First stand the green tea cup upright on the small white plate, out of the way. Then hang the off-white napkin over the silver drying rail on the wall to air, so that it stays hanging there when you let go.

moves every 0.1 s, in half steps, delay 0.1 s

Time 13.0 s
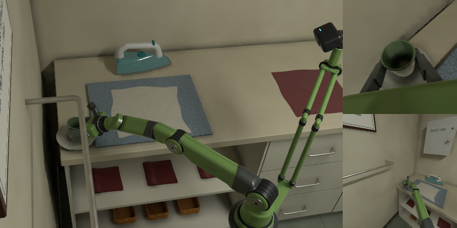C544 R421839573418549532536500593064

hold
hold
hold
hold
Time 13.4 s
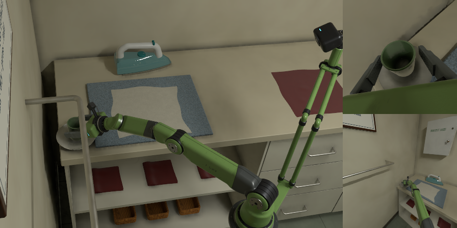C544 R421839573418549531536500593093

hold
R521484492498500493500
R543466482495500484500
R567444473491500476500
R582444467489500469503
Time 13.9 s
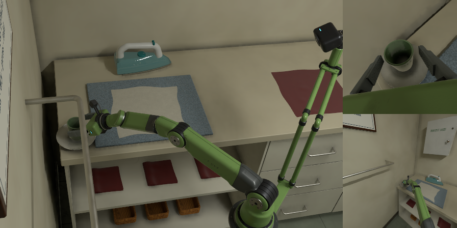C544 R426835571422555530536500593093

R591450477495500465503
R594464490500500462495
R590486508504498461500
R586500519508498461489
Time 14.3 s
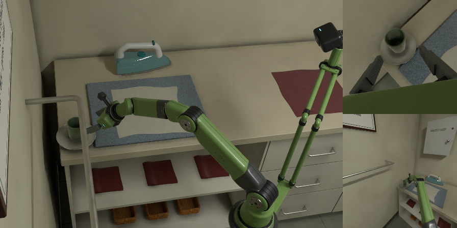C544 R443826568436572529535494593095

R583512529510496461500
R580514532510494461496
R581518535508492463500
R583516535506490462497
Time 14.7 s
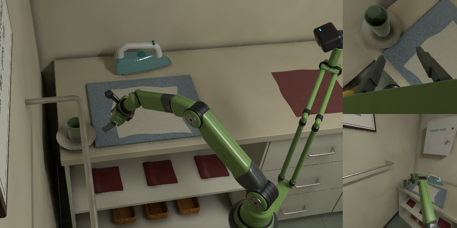C544 R461828574458585532527478594081

R586516534501488463500
R586516532497486463496
R589516531493486464500
R591516531490484465496
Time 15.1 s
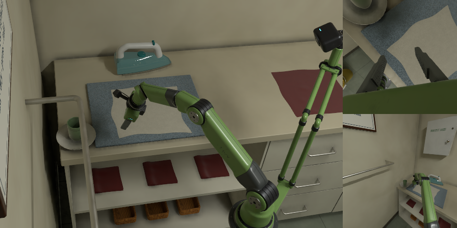C544 R476831580474592529514473595074

R591518531485482468500
R591518531481482473496
R591520531478480476500
R591524531475480479497
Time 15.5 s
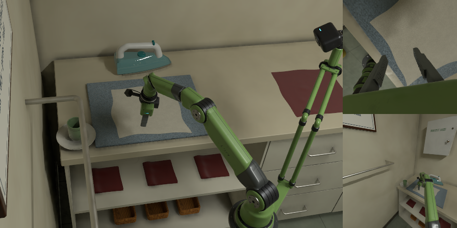C544 R497834587493599515495484599066

R579542530475482486500
R563560527478484491500
R536566518487490496500
R515558511494494498500
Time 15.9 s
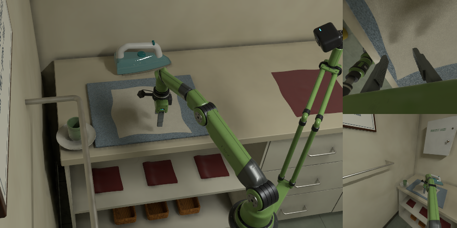C544 R510845592499600500483500599063

R503534505
R499514502
hold
hold
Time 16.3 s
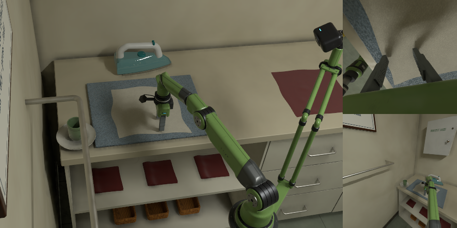C544 R510849593500600500482500598063

R500500500
hold
R500504500
R498510499
R498514499
R500514500
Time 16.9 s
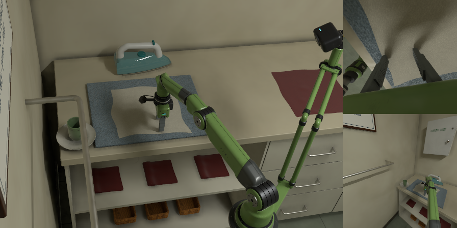C544 R510850593500600500482500598063

R500512500
R501512498
R500500500
R500500500
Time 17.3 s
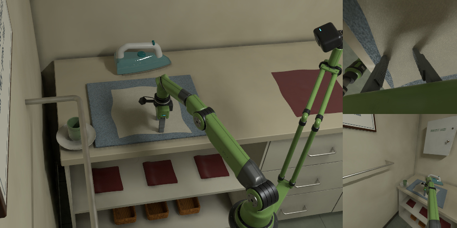C544 R510852593500600500482500598062

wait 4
R500504500
R500506500
hold
R500506500
hold
hold
R500510500500500500490
R500512500500500500490
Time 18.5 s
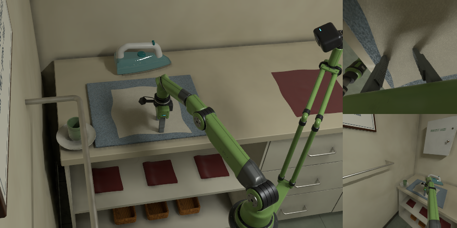C544 R510852593499600500482500598062

R500514500500500500490
R500514500501500498490
R500514500501500498490
R499514502500500500490
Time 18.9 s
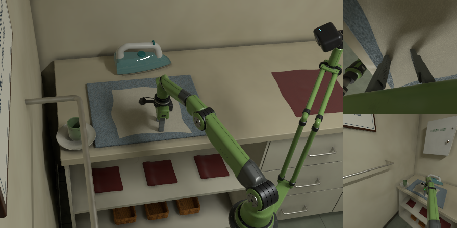C544 R510852593500600500482500598046

R499514502500500500490
R500514500500500500490
R500512500500500500490
R502512501500500500490
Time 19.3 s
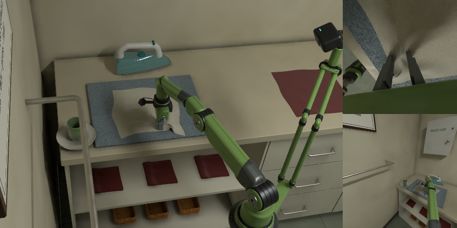C544 R510853593500600500482500598027

R502512501500500500490
R502512501500500500490
R500512500
R500512500500500500495
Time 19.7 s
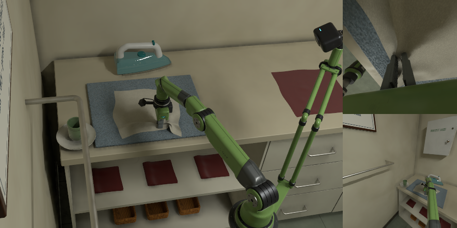C544 R510854593500600500482500598010

R500512500500500500495
hold
R502512501
hold
hold
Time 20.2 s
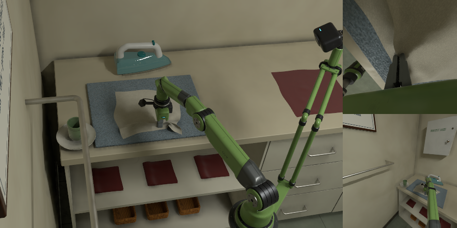C544 R510854593499600500483500598003

R499482502504492499500
R497450501508484501500
R495412496513474504500
R493396489517470506500
R489388482519466506500
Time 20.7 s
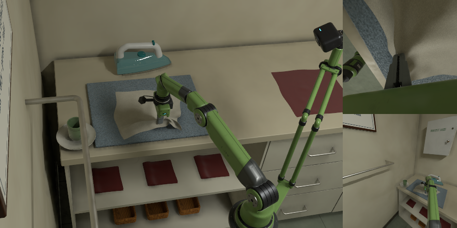C544 R509843592498600506470494595003

R485390474519466506500
R481394467518466508500
R479398462518466510500
R477404455515466511500
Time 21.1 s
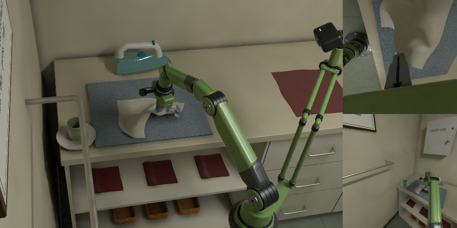C544 R507824588491598517452481586003

R474406450515466513500
R470412444517466514500
R468416442516468516500
R468418435514468515500
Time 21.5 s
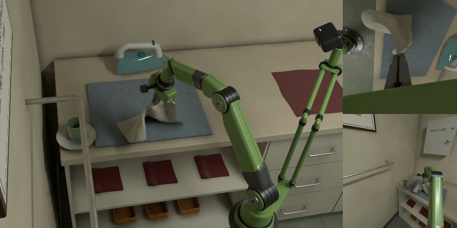C544 R501805578478594524436467569003

R466420430513468517500
R463422425513466519500
R462424421513466519500
R463426419510468520500
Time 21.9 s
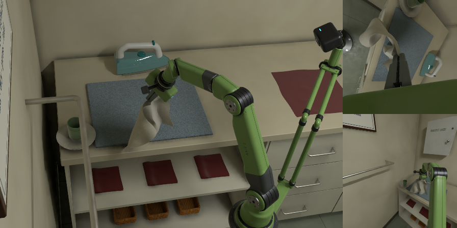C544 R495789564461588527427453550003

R460428414510468520500
R462432410508468521500
R460432403508466521500
R458436401505468523500
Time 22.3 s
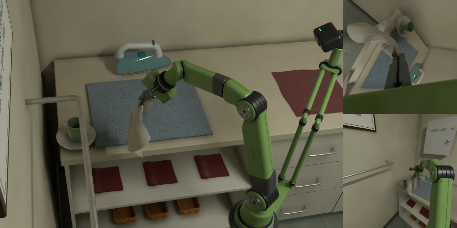C544 R487775547444580522426440529003

R458440402505470523500
R464450415504474520500
R473460433501478515500
R487478462499488508500
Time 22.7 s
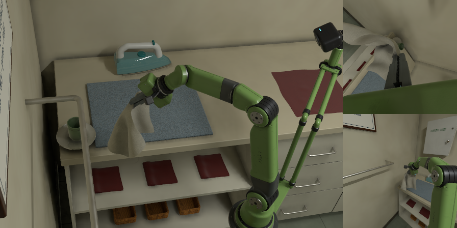C544 R479762527428569511432427510003

R494492486
hold
hold
hold
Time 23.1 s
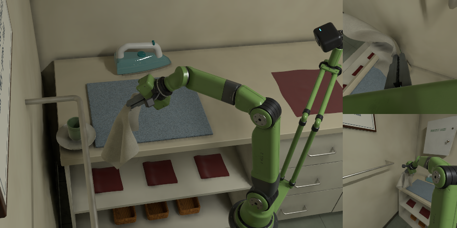C544 R478760523426567508434426508003

hold
hold
hold
hold
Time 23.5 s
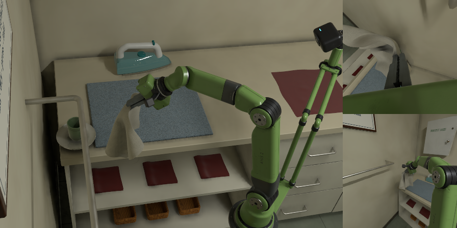C544 R478760523426567508434426508003

hold
hold
hold
hold
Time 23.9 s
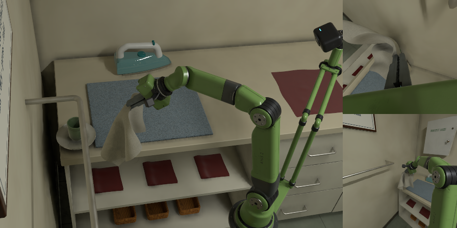C544 R478760523426567508434426508003

hold
hold
hold
hold
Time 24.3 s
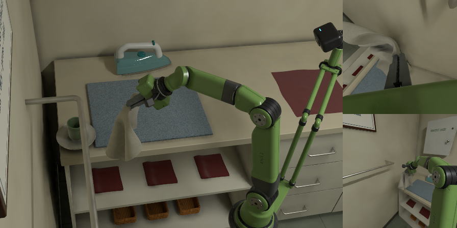C544 R478760523426567508434426508003

hold
hold
hold
hold
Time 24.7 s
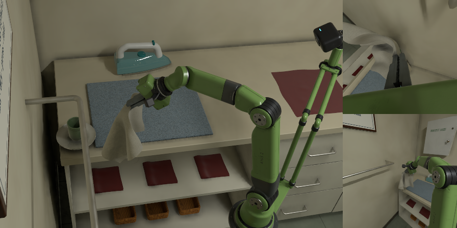C544 R478760523426567508434426508003

hold
hold
hold
hold
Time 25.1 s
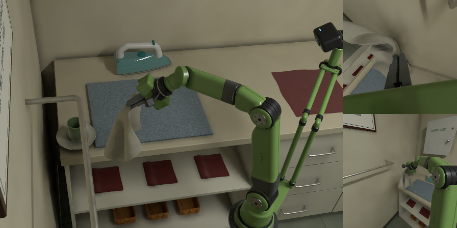C544 R478760523426567508434426508003

hold
hold
hold
hold
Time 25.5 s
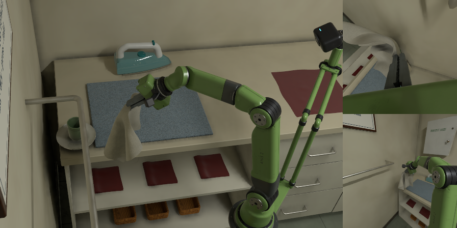C544 R478760523426567508434426508003

hold
hold
hold
hold
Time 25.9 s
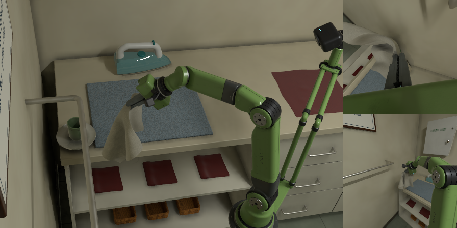C544 R478760523426567508434426508003

hold
hold
hold
hold
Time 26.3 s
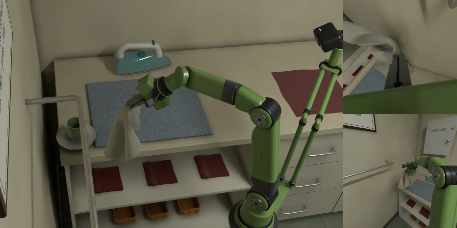C544 R478760523426567508434426508003

hold
hold
hold
hold
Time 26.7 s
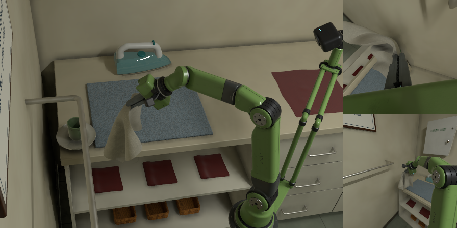C544 R478760523426567508434426508003

hold
hold
R495470490501500509500
R490436480503500518500
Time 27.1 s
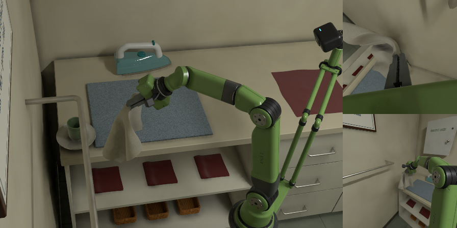C544 R477758523425566509435425508003

R485404468504498527500
R481390462505496531500
R475384452504496533500
R474386443504496533500
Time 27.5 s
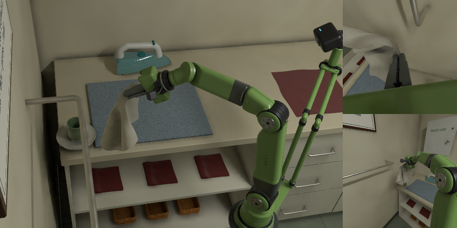C544 R474738515414549509451413505003

R474392437503494530500
R473392433503492530500
R472396430501490530500
R473400426501488530500
